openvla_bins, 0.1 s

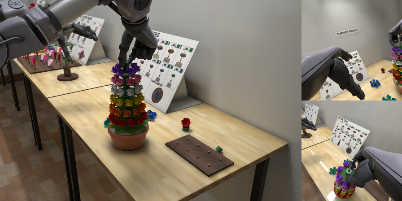R -65 -108 776, -37 79 49, 56 -23 80, 13, tips 15 27 124, 22 66 126, 5 44 74, -11 40 66, -27 38 59. L -244 -186 979, 65 75 15, -74 66 -12, 96, tips 15 12 123, 26 -105 124, 5 -106 125, -16 -106 122, -40 -102 103. Base. Camera 468, 0 -92 -39

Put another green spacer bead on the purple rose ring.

128 124 126 128 128 128 39 128 128 128 128 128 128 128 128 128 128 128 128 128 128 128 128 128 128 128 128 128 255 128 128 128 128 128 128 128 128 128 128 128 128 128 128 128 128 128 128
